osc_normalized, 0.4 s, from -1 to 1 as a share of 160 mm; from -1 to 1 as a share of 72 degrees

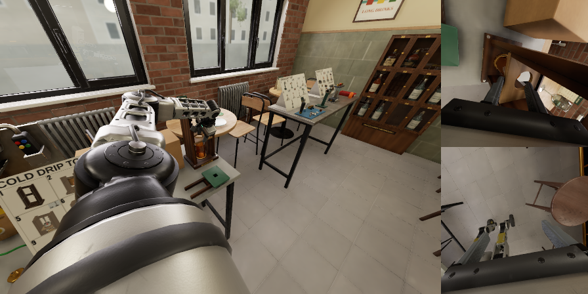R 325 -301 325, 0 0 -100, 0 -100 0, 110. L 335 715 177, -6 49 -87, -12 86 49, 45. Base. Head 60 35. Camera 84 76 588, 41 71 -58, 87 -50 0

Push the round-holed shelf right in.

[0.000, 0.000, 0.000, 0.000, 0.000, 0.000, -1.00, 0.016, -0.126, 0.126, 0.000, 0.000, 0.000, 0.20, 0.000, 0.000, 0.000, 0.000, 0.000]
